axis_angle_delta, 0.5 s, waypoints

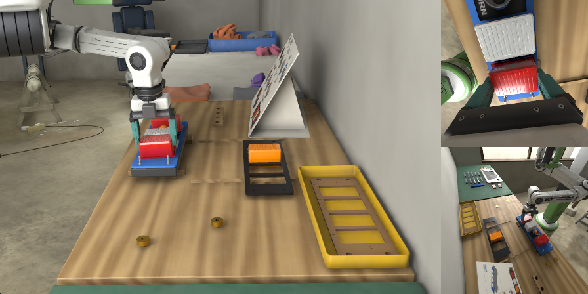R 504 274 85, 3 8 -100, 98 19 5, 85. Base. Camera 937 -939 533, -20 92 -35, 98 20 -3

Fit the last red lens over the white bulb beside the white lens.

position: 0.1 0.2 -0.7; rotation: -0.94 0.34 -0.01 4.8; gripper: 7.5
base: 0.0 0.0 0.0
